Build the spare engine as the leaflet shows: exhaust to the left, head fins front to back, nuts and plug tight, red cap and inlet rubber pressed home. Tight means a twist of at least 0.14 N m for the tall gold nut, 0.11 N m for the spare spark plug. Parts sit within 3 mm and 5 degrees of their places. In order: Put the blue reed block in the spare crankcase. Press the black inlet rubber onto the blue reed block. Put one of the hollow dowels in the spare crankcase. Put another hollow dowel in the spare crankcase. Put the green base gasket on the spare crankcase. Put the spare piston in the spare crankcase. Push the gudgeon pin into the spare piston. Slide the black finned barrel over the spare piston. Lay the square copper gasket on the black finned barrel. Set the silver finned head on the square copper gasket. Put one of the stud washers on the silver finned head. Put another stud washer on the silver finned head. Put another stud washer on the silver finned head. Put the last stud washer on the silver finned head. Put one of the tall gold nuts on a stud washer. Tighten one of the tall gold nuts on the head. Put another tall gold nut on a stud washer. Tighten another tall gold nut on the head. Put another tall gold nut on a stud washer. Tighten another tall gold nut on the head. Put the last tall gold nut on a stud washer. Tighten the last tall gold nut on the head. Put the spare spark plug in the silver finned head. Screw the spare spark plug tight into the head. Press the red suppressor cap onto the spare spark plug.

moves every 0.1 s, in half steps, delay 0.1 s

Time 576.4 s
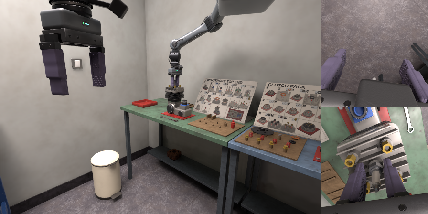C514 R526541583500600500429500429029e586434565 L458508340500600500533500595094e507421291

R498500500500386500500
R500500500500386500500
R498500500500386500500
R500500500500386500500e495488503
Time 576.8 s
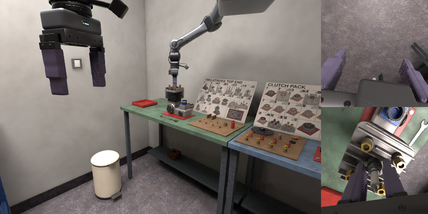C514 R525541583500600500510500400029e585433566 L458508340500600500532500595094e507421291

R500498500500388500500
R500498500500388500500
R500500500500386500500
R500502500500386500500
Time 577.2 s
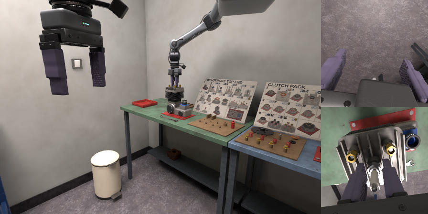C514 R525541582500600500582499443029e584431566 L458508340500600500532500595094e507421291

R500500500500386502500
R500500500500386500500
R500500500500386500500
R498500500500386500500
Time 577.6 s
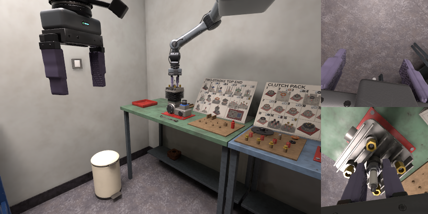C514 R525541583500600500596500528029e584430567 L458508340500600500532500595094e507421291

R502500500500386500500
R500500500500386500500e498488502
R500500500500386500500
R498498500500386500500
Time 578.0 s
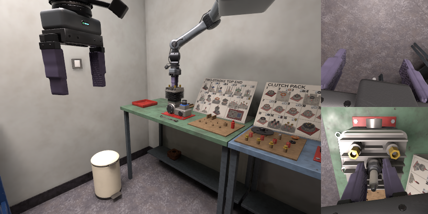C514 R525541583500600500539500592029e583429567 L458508340500600500532500595094e507421291

R500500500500386500500
R500500500500388500500
R500500500500388500500
R500500500500394500480
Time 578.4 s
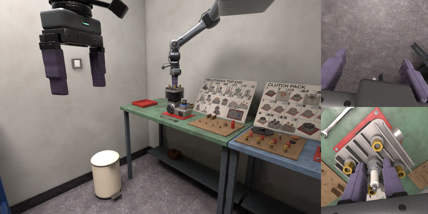C514 R525541582500600500455500589029e583428567 L458508340500600500532500595094e507421291

R500500500500434500500
hold
hold
R500500500500500500500
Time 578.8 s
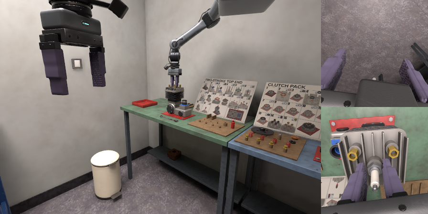C514 R525541582500600500424500564026e583427567 L458508340500600500532500595094e507421291

hold
hold
hold
R502500500498550500500
R502500500498600500500
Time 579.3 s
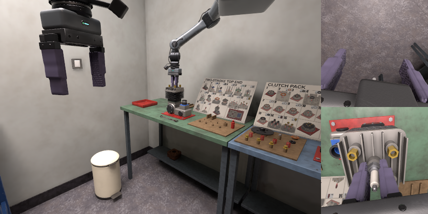C514 R525541583500600500427500568020e583428567 L458508340500600500532500595094e507421291

R502500500500614500500e500500500
R502500500500614500500
R502500500500616500500
R502500500500616500500
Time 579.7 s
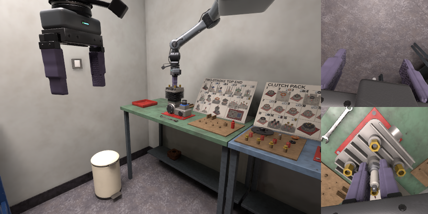C514 R525541582500600500506500600020e583428567 L458508340500600500532500595094e507421291

R502500500500616500500
R502500500500616500500
R502500500500616500500
R502500500500616500500
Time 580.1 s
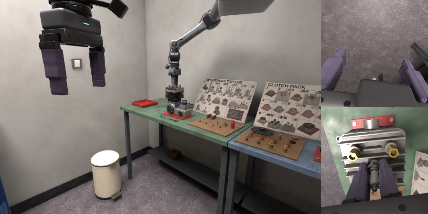C514 R525541582500600500582500558020e584430567 L458508340500600500532500595094e507421291

R502500500500614500500
R502500500500614500500
R502500500500616500500e502500500
R502500500500616500500
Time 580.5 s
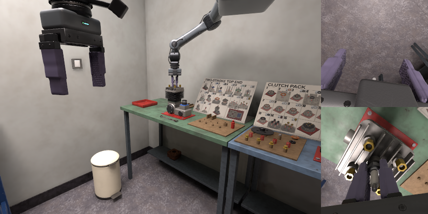C514 R525541582500600500596500473020e584431566 L458508340500600500532500595094e507421291

R502500500500616500500
R502500500500616500500
R502500500500616500500
R502500500500616500500
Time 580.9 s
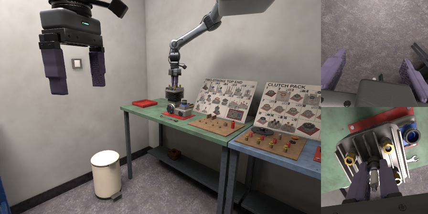C514 R525541582500600500539500408020e585433566 L458508340500600500532500595094e507421291

R502500500500616500500
R502500500500616500500
R502500500500614500500e500500500
R502500500500608500500
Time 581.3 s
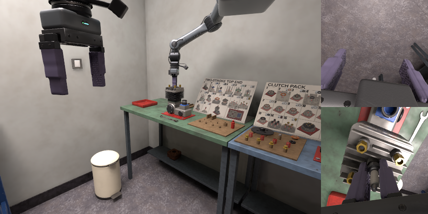C514 R525541582500600500453500412020e586434566 L458508340500600500532500595094e507421291

R502500500500568500500
hold
hold
hold
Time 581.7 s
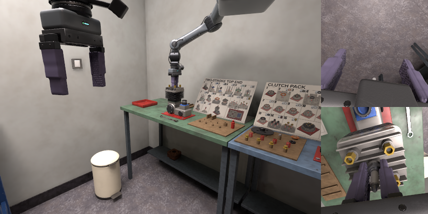C514 R525541582500600500423500437020e586434565 L458508340500600500532500595094e507421291

R500500500500504500515
R500500500500504500508
hold
hold
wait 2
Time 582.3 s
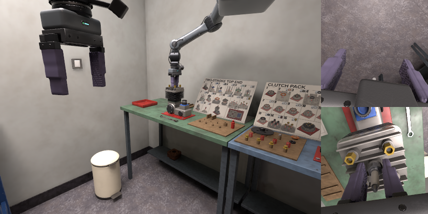C514 R525541582500600500422500437028e586434565 L458508340500600500533500595094e507421291

R500500500
hold
hold
R500470500
R500442500
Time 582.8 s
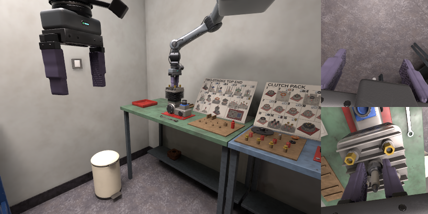C514 R525539582500600500422500438028e587433566 L458508340500600500532500595094e507421291

R500432502
R505438495500500500503
R533462465
R562492434500498498500
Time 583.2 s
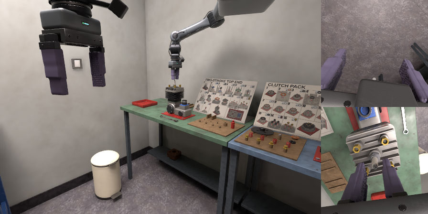C514 R528526579499600500422500438028e593425567 L457508340500600500532500595094e507421291

R575520420
R573536421498498500500
R572544423498498502500
R572546423500498502500
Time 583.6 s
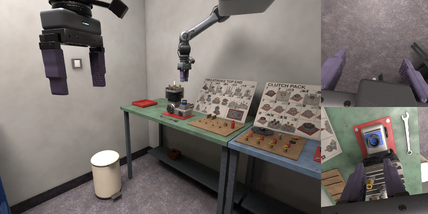C514 R545533562500600500423500437031e602417566 L458508340500600500532500595094e507421291

R572548425500498500500
R570548425498496500500
R570548425
R572548425500498500500
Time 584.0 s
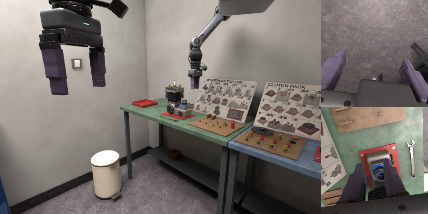C514 R561544545500600500424500435031e605417565 L458508340500600500532500595094e507421291

R570548425
R570548423500498500500
R572546425
R572546425500498502500
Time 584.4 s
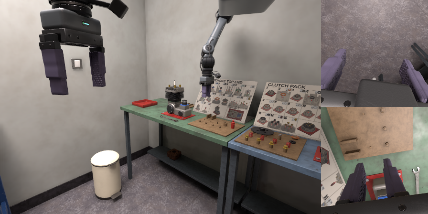C514 R577555528501600500425500434031e606423564 L458508340500600500532500595094e507421291

R570548425500496502500
R570548423
R570548425500498500500e505564481
R570546425
